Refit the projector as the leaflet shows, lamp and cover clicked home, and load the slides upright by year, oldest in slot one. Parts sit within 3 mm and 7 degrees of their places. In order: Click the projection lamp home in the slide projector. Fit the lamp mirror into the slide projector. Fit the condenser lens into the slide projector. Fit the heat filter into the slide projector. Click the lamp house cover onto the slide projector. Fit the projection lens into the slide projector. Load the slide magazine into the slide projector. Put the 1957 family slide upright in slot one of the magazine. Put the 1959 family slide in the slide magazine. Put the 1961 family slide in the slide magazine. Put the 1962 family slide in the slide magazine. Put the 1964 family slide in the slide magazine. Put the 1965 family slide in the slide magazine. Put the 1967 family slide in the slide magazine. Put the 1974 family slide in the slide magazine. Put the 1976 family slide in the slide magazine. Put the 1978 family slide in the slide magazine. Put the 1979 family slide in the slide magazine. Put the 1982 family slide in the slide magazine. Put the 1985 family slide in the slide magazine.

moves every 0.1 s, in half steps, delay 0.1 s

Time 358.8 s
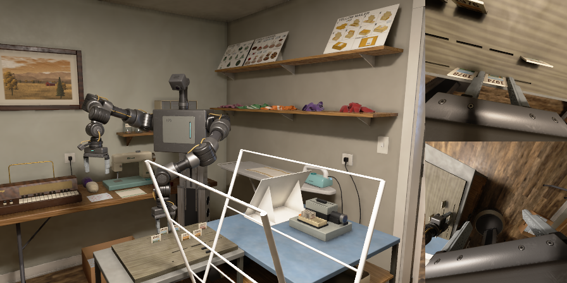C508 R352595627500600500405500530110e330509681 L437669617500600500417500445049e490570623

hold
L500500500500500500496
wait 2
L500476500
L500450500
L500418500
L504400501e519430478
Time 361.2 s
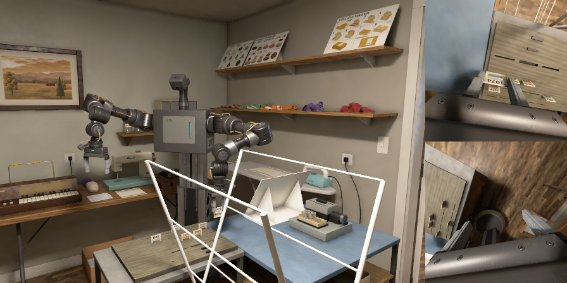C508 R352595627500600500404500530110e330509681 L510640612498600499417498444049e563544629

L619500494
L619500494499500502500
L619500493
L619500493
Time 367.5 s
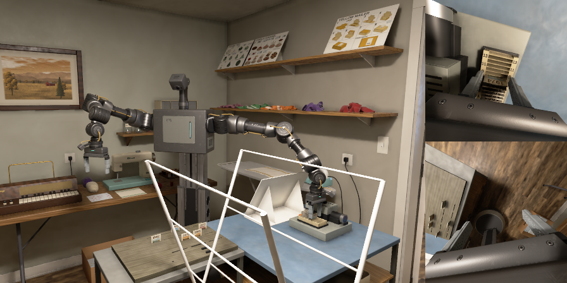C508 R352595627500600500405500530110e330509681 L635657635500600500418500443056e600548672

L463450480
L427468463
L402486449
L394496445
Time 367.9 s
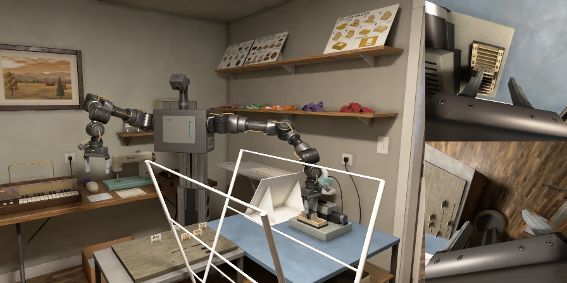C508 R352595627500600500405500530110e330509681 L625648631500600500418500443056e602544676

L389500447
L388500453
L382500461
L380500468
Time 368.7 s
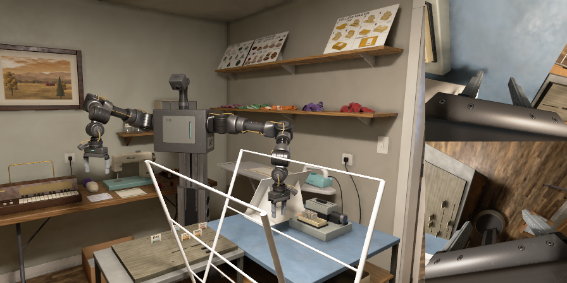C508 R352595627500600500405500530110e330509681 L579648616500600500418500443056e597545665

L380498483
L381498485
L379500485
L379500485
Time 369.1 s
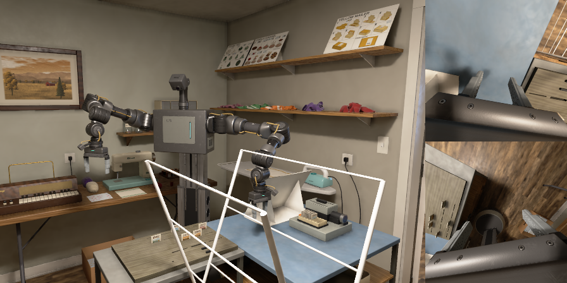C508 R352595627500600500405500530110e330509681 L552648613500600500417500444056e587547651

L377500484
L378500483
L377500484
L377500484e413506430
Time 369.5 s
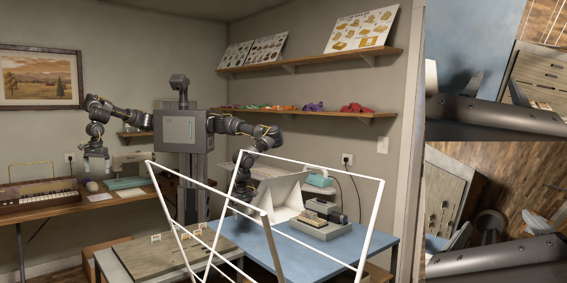C508 R352595627500600500405500530110e330509681 L531648610500600500417500444056e578549641

L379500485e408504433
L378498483e405506440
L379500485
L381500485
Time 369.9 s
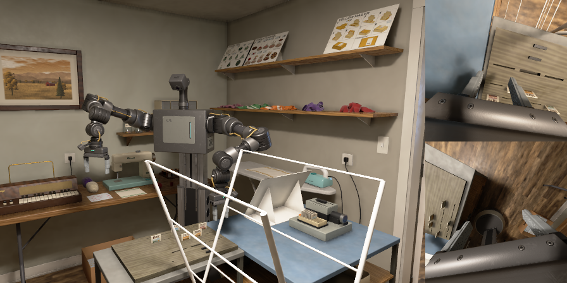C508 R352595627500600500405500530110e330509681 L507648607500600500417500444056e559551628

L381500485
L381500485500502500500
L383506484
L392516488
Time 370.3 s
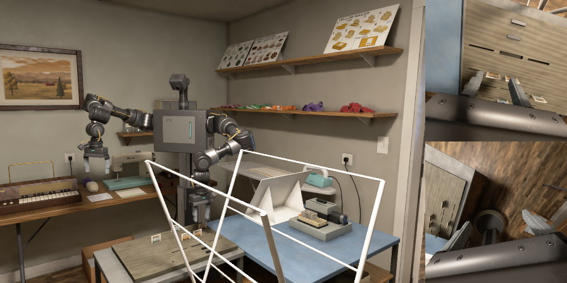C508 R352595627500600500405500530110e330509681 L483648604500600500417500444056e538554620

L418534489
L446548493
L476552497
L491542498
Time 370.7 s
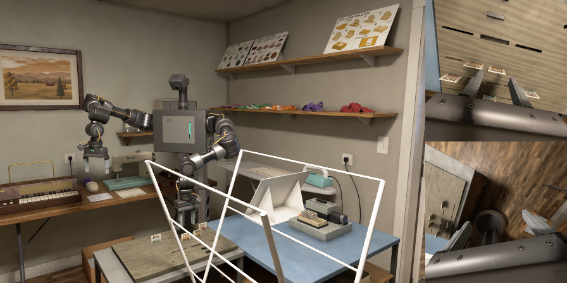C508 R352595627500600500405500530110e330509681 L467656602500600500417501444056e520559618

L502526499
hold
hold
hold
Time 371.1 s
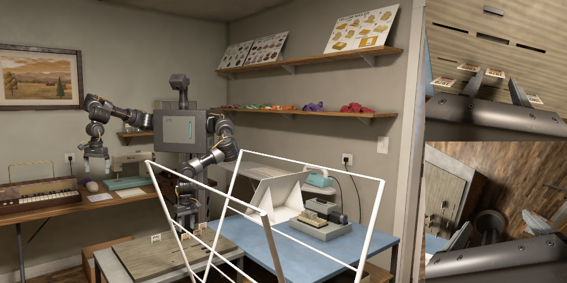C508 R352595627500600500404500530110e330509681 L467660602500600500417500445056e518563618

hold
hold
L501520502
L501540502
L501548502e487524506
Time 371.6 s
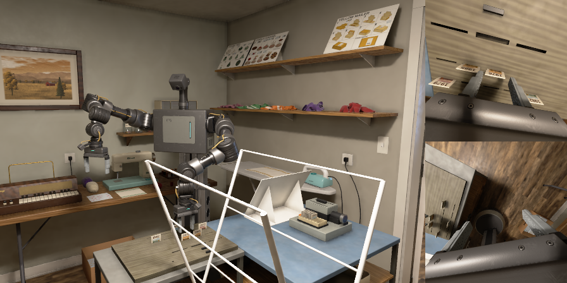C508 R352595627500600500405500530110e330509681 L467663603500600500417500444056e518563619

L499538498
L500522500
hold
L500500500
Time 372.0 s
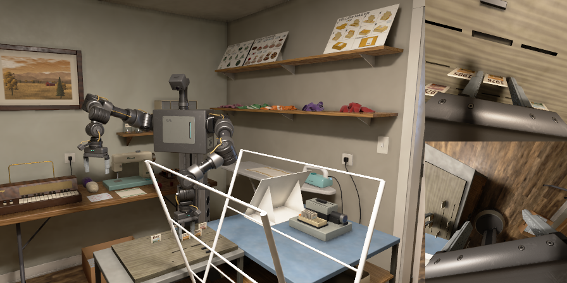C508 R352595627500600500405500530110e330509681 L467669602500600500417500445056e516568620

hold
hold
L500500500500500500490
hold
hold
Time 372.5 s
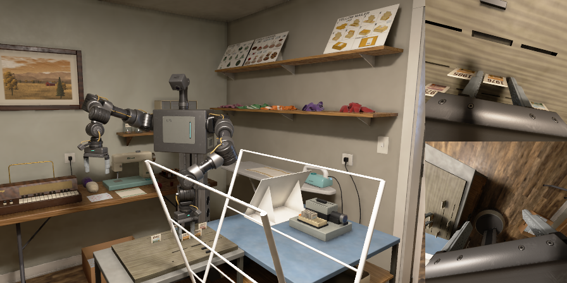C508 R352595627500600500405500530110e330509681 L467669602500600500417500445056e516568620

hold
hold
L500500500500498500496
hold
L500500500500500500500
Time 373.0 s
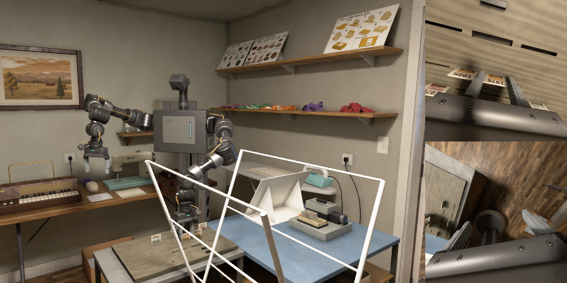C508 R352595627500600500405500530110e330509681 L467669602500600500417500444049e516568620

hold
hold
L500476500
L500448500
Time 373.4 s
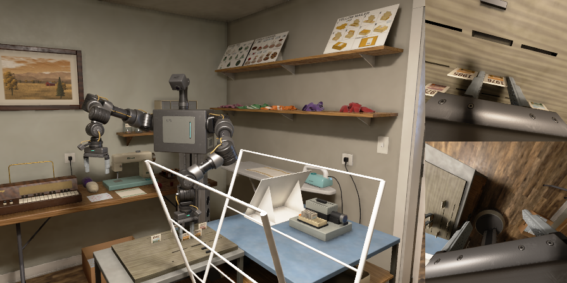C508 R352595627500600500405500530110e330509681 L467669602500600500417500444049e516568620

L500414500
L503398503
L521392502e538426489
L545402506e552416493
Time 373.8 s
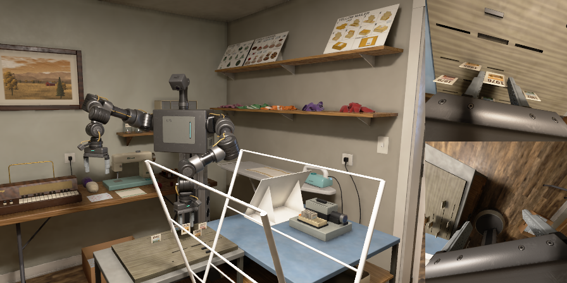C508 R352595627500600500405500530110e330509681 L467655602500600499417499444049e520559618

L580434510e578434504
L604466513501500502500e601462517
L622490517
L623496514
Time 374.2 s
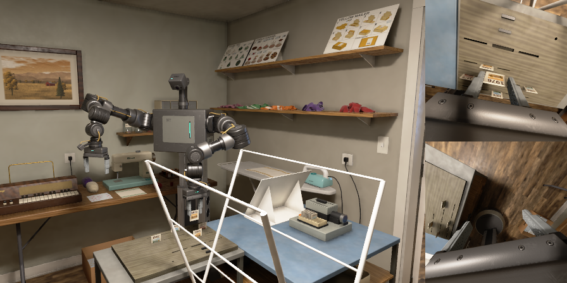C508 R352595627500600500405500530110e330509681 L481641604500600499417499444049e535547618

L623500514
L619500515500498500500
L615500516
L619500515498500501500
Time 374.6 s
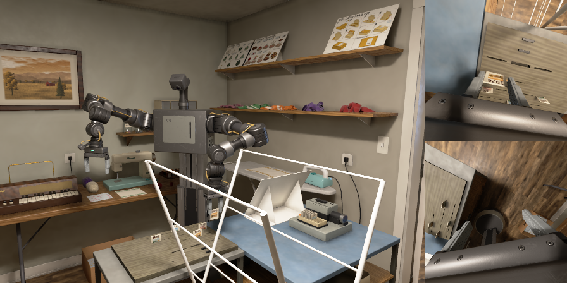C508 R352595627500600500404500530110e330509681 L508640607499600499417498444049e562545629

L621500515e592488567
L621500515499500502500
L618500513
L619500515
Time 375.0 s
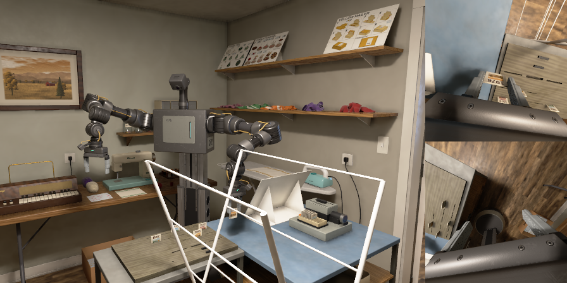C508 R352595627500600500405500530110e330509681 L529640609498600498417497444049e576544639

L617500514
L618500513500498500500
L619500515
L621500515498500501500
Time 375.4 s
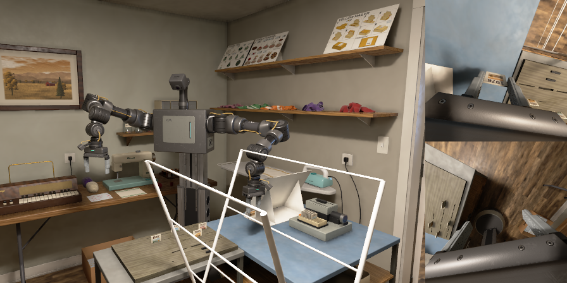C508 R352595627500600500405500530110e330509681 L552640611497600498417496444049e590543654

L619500515498500501500
L618500513
L617498514498498501500
L617498514
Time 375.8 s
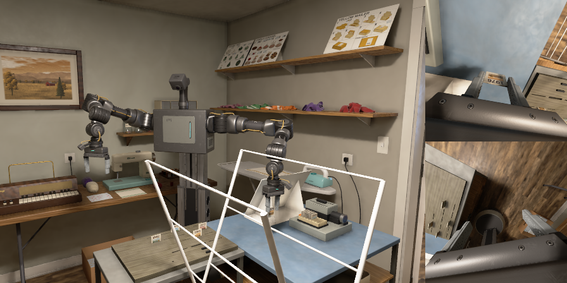C508 R352595627500600500404500530110e330509681 L577640614496600498418495443049e597543666

L618500520498500501500
L616500525
L614500533
L613500538500498500500
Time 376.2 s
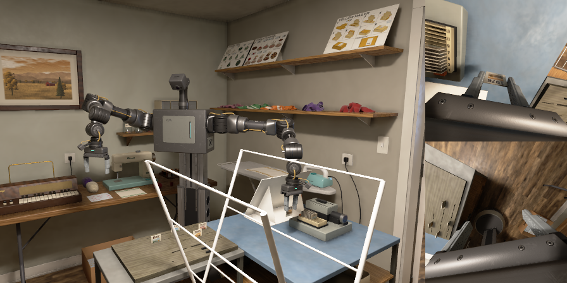C508 R352595627500600500405500530110e330509681 L600640618495600497418494443049e601542674

L611500545498498501500
L606498550
L600500550498500501500
L591504547
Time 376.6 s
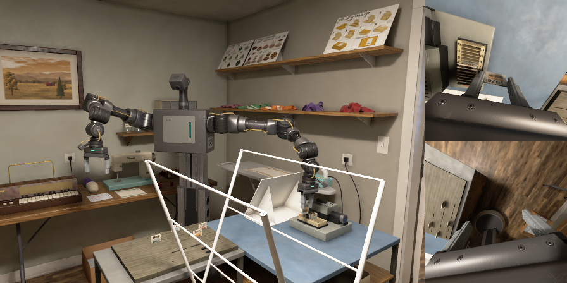C508 R352595627500600500405500530110e330509681 L625640627494600496418493443049e603542679

L564522533
L537540520
L513546509
L503538503500500500500
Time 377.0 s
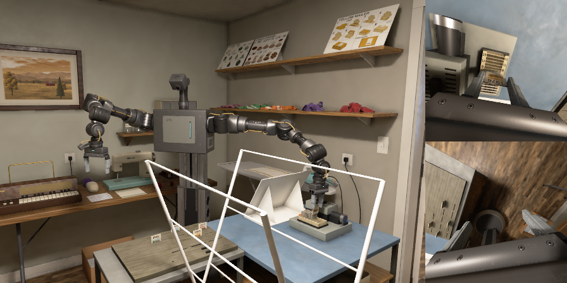C508 R352595627500600500405500530110e330509681 L636644633493600496418492443049e602544676

L499522502
L499508502
hold
hold
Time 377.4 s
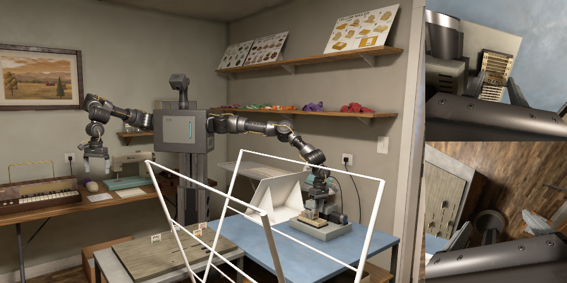C508 R352595627500600500405500530110e330509681 L636650633493600496418492443049e601546674

hold
hold
L500504500
L500508500
L502510501
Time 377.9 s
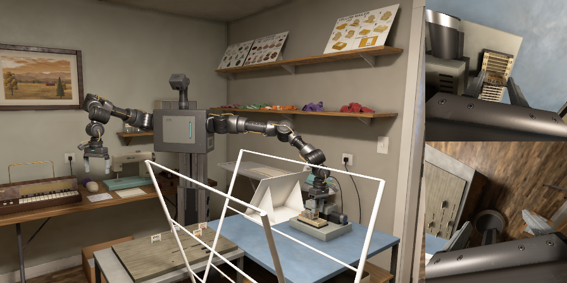C508 R352595627500600500405500530110e330509681 L636650634493600496418492443049e601546674

L503508503499502498500
L502506501
L500506500501500496500
L500506500503500495500
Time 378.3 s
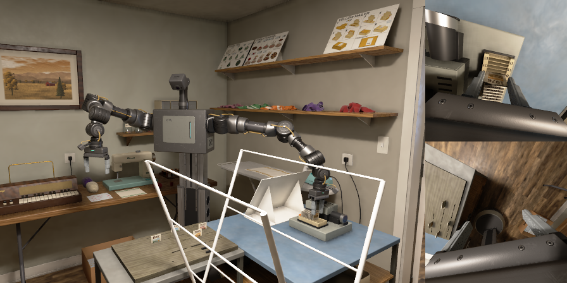C508 R352595627500600500404500530110e330509681 L637652634494600495418492444049e601547674

L498506501503500495500
L498504501503500497500
L498504499503500497500
L499504498503500497500
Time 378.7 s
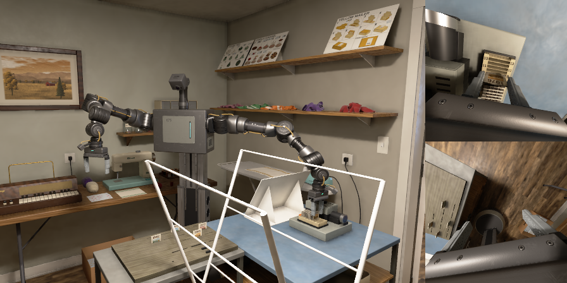C508 R352595627500600500405500530110e330509681 L637653634497600498418496443049e600547673

L499504498
L498504499501500496500
L498506499501500496500
L498508501501500498500
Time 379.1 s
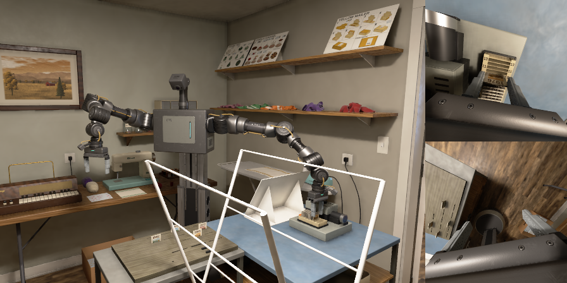C508 R352595627500600500404500530110e330509681 L636654633500600499418499443049e600547672

L501510502
L500512500
L500512500
hold
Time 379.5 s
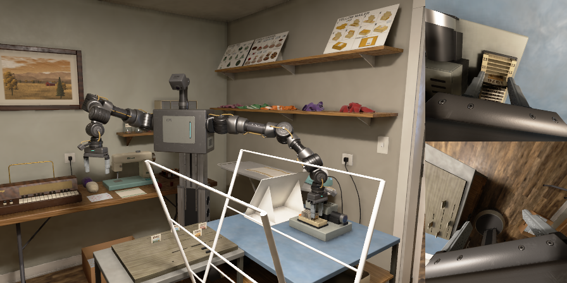C508 R352595627500600500404500530110e330509681 L636656633500600500418500443049e599549671

hold
hold
L500500500500500500510
L500500500500500500507
hold
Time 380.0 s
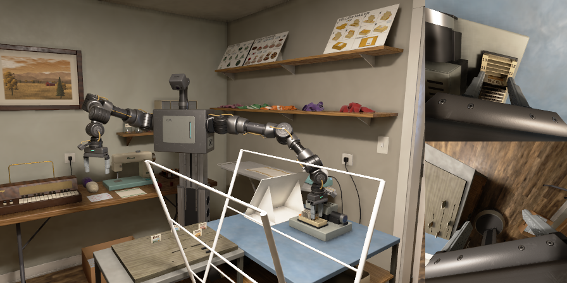C508 R352595627500600500405500530110e330509681 L636657633500600499418500443049e599549671

hold
hold
hold
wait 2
L500476500
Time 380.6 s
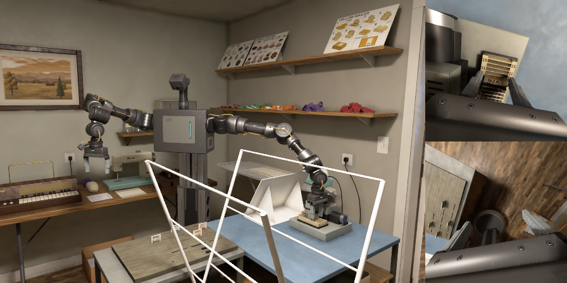C508 R352595627500600500405500530110e330509681 L636657633500600499418500443056e599549671

L493454496
L466450477
L435468454
L414486435
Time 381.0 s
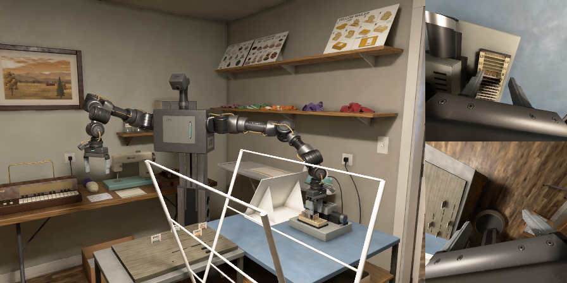C508 R353595627500600500404500530110e330509681 L632649631500600499418500443056e601546674

L404496428
L400500429
L396500437
L391500448
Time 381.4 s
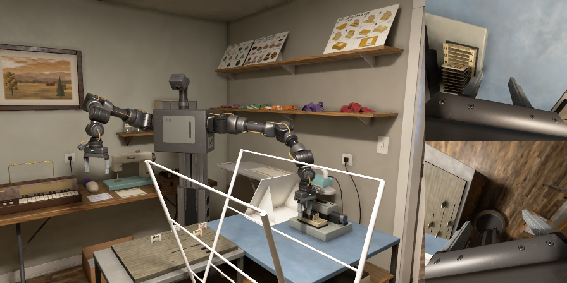C508 R352595626500600500405500530110e330509681 L611648615500600499418500443056e597546667

L388500460
L386498473
L381498485
L380500497e487496477
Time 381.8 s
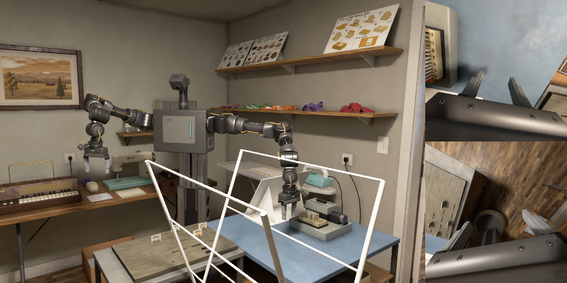C508 R352595627500600500405500530110e330509681 L591648610500600499418500443056e595546663

L381500506
L382500511
L379500514
L379500514502502501500
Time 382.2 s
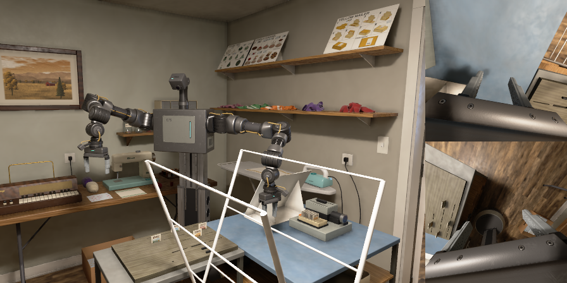C508 R352595627500600500405500530110e330508681 L567648611500600499418500443056e592546658

L381500514
L382500516e458512448
L379500514500500500500e450510442
L381500514e442508438
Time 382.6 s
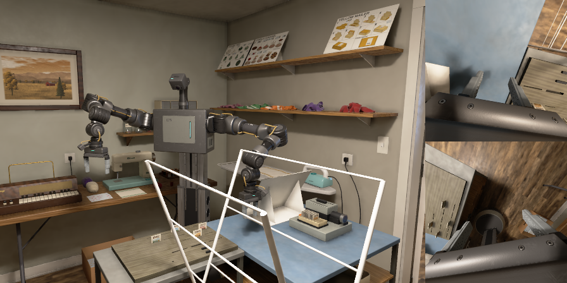C508 R352595627500600500405500530110e330509681 L543648614500600500417500444056e585549649

L380500516e433512436
L379498514e428516438
L379500514
L381500514
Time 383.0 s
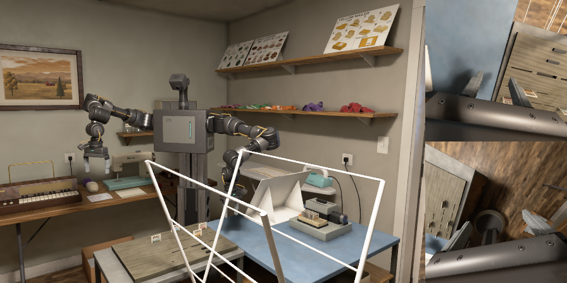C508 R352595627500600500405500530110e330509681 L520648618501600500417500444056e572551637

L379500514
L382500516e394504443
L380500516e386494446
L381498514e385496454
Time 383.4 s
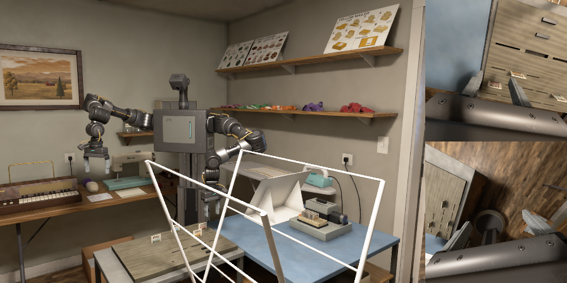C508 R352595627500600500405500530110e330509681 L496648621501600500417500444056e553555625

L381498514e386504465
L381500514e376490469
L384502515e377488478
L386506515500502500500e384502488
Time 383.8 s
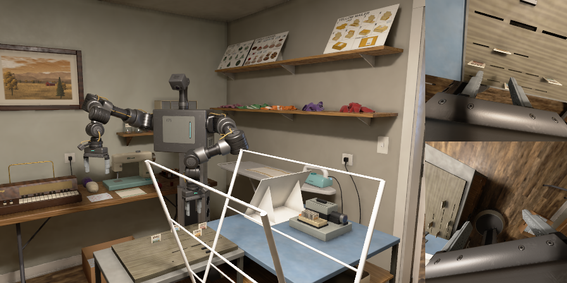C508 R352595627500600500404500530110e330509681 L469648624501600500417500444056e522553617

L396516514e398518499
L422534510e420526505
L450550506
L476554503
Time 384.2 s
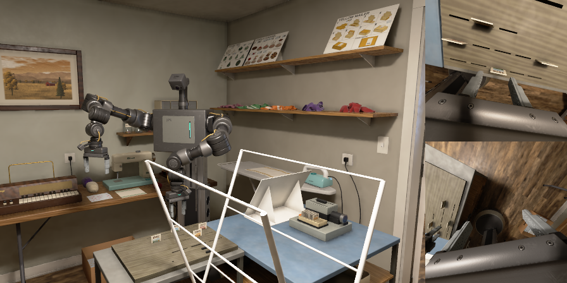C508 R352595627500600500405500530110e330509681 L453653626501600500417501444056e508556617

L492542500
L500524500
hold
hold
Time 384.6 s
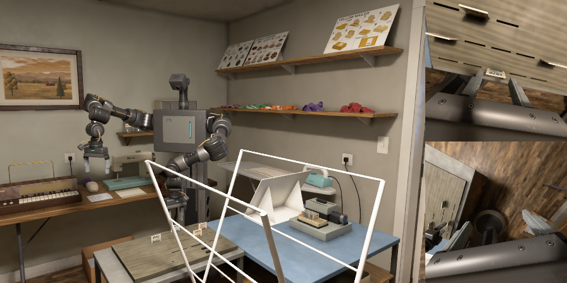C508 R352595627500600500404500530110e330509681 L451660627501600500417501444056e503562619

L500498500
hold
hold
hold
L500520500
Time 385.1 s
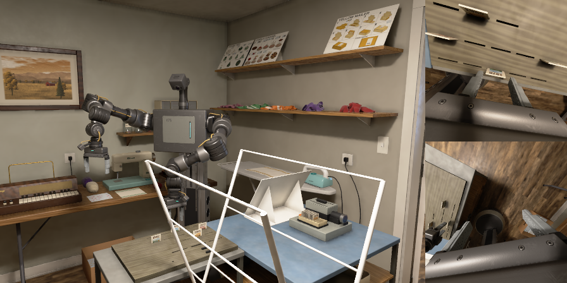C508 R352595627500600500405500530110e330509681 L451660627500600500417500444056e503562619

L501540498501500502500
L502548499
L502540499
L500524500
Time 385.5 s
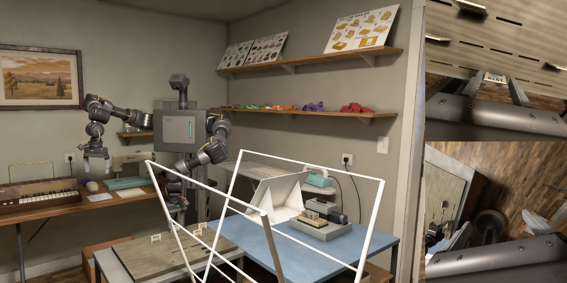C508 R352595627500600500405500530110e330509681 L451667626500600501417500444056e504566620

hold
hold
hold
hold
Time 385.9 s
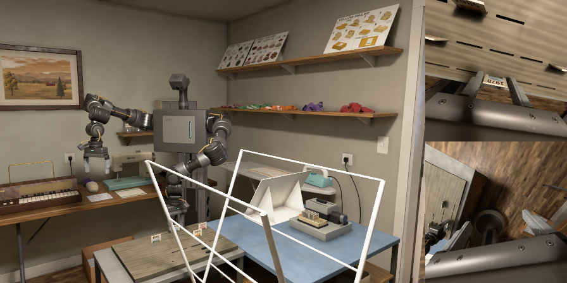C508 R352595627500600500405500530110e330509681 L451669626500600500417500444056e503568620

L500500500500500500490
hold
hold
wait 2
L500498500500500500496
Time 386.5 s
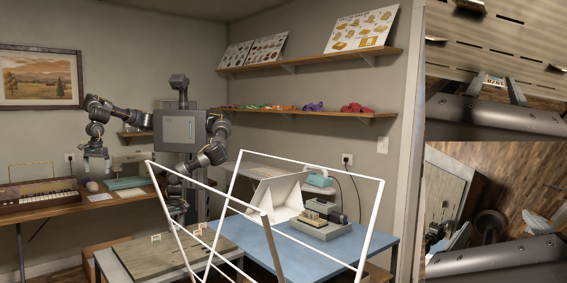C508 R352595627500600500405500530110e330509681 L451669626500600500417500444049e503568620

hold
hold
hold
L500476500
L500450500
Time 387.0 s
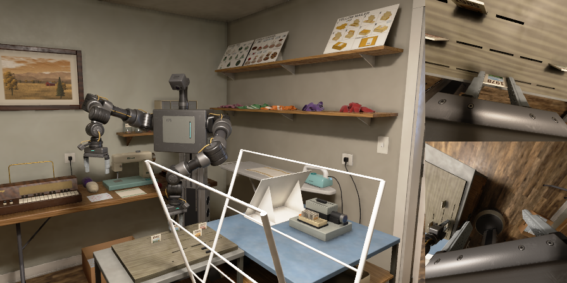C508 R352595627500600500405500530110e330509681 L451668626500600500417500444049e503567620

L500418500
L504400501
L520392498e526420482
L544404495500500500500e546414485
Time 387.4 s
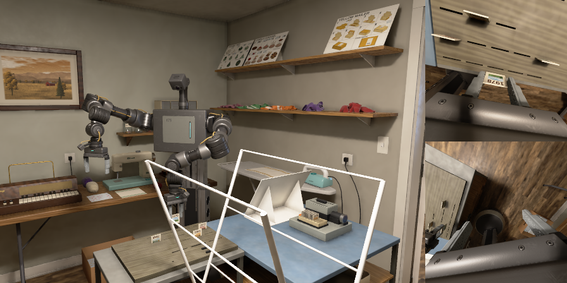C508 R352595627500600500405500530110e330509681 L452652626499600500417499444049e506559618

L576432490e570422490
L602464487e596452499
L618488484e615474508
L621498486501498502500
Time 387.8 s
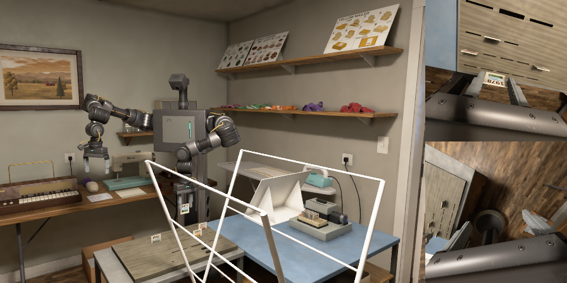C508 R352595627500600500405500530110e330509681 L470640624499600500417499445049e525544616

L619500486
L617500487
L616500485
L616500485498500501500
